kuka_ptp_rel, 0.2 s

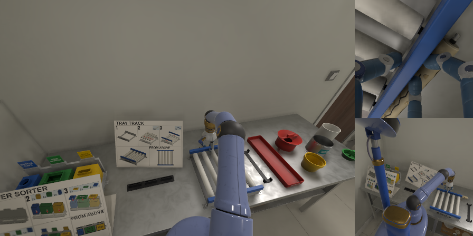R joints 27 64 15 60 -20 60 -10, 619 -223 70, -5 -5 -100, 100 0 -5, 29, tips 0 -25 146, 18 12 145, -18 12 145. Torso joints 590. Base. Camera 24 131 827, 77 -18 -61, -23 -97 0

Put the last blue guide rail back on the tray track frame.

PTP_REL {A1 0.14, A2 -1.26, A3 0.10, A4 0.61, A5 0.20, A6 0.64, A7 -0.10}
GRIP(35.1)
SET_thumb({thumb_x 0.0, thumb_y -1.2, thumb_z 0.4})
SET_index({index_x 1.0, index_y 0.5, index_z 0.3})
SET_middle({middle_x -1.3, middle_y 0.4, middle_z 0.3})
